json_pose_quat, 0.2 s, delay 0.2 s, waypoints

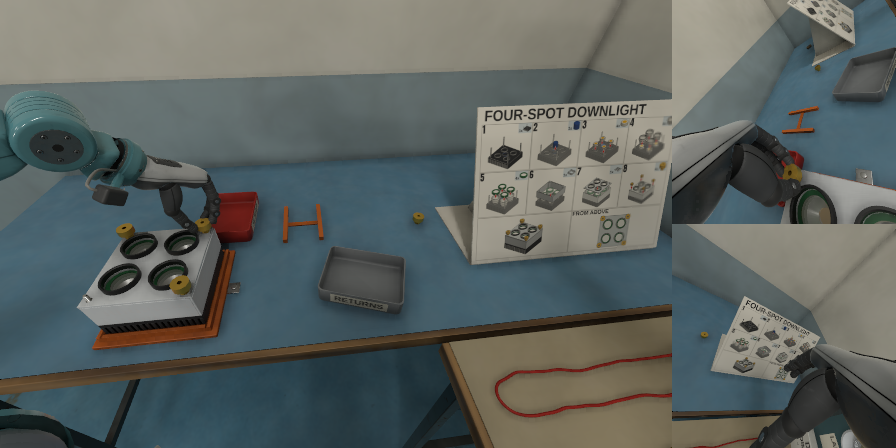R 538 -180 332, 0 0 -100, 100 -1 0, 96, tips 15 -12 123, 21 106 124, 4 106 125. L 421 424 117, 0 0 -100, -99 15 0, 16, tips 15 -31 124, 22 -63 126, 4 -59 125. Base. Camera 201 39 437, 67 35 -66, 46 -89 0
{"right": {"position": [0.538, -0.180, 0.332], "rotation": [0.001, -0.710, -0.704, 0.002], "gripper": 0.096, "thumb": [0.015, -0.012, 0.123], "index": [0.021, 0.106, 0.124], "middle": [0.004, 0.106, 0.125]}, "left": {"position": [0.421, 0.424, 0.117], "rotation": [0.000, -0.653, 0.758, 0.000], "gripper": 0.016, "thumb": [0.015, -0.031, 0.124], "index": [0.022, -0.063, 0.126], "middle": [0.004, -0.059, 0.125]}, "base": [0.000, 0.000, 0.000]}

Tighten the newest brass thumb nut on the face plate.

{"right": {"position": [0.537, -0.180, 0.331], "rotation": [0.000, -0.707, -0.707, 0.000]}, "left": {"position": [0.420, 0.423, 0.117], "rotation": [0.001, -0.531, 0.847, 0.000], "gripper": 0.002, "thumb": [0.018, -0.053, 0.116], "index": [0.021, -0.046, 0.120], "middle": [0.005, -0.052, 0.122]}, "base": [0.000, -0.001, 0.000]}
